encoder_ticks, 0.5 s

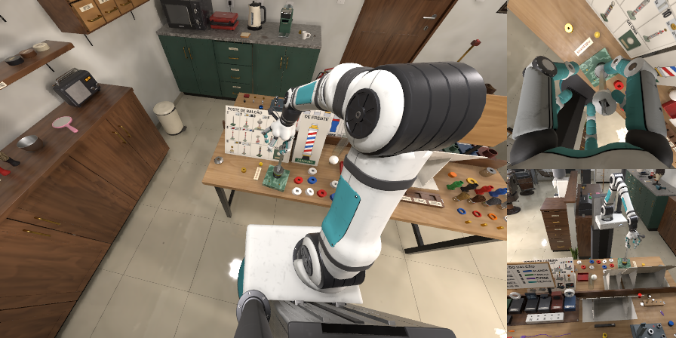R joints -7 15 114 12 47 107, 543 102 286, 7 17 -98, -30 -94 -18, 72, tips 0 -44 146, 42 -14 147, 27 36 147, -26 36 147, -42 -14 147. Torso joints 755. Base. Camera 12 190 888, 54 2 -84, 3 -100 0
1966,2215,3340,2190,2586,3266,72,0,-44,146,42,-14,147,27,36,147,-26,36,147,-42,-14,147,755,0,0,2048

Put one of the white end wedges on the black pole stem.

1895,2296,3296,2002,2606,3459,57,0,-44,147,43,-14,147,11,33,144,-11,34,144,-42,-14,147,755,0,0,2048
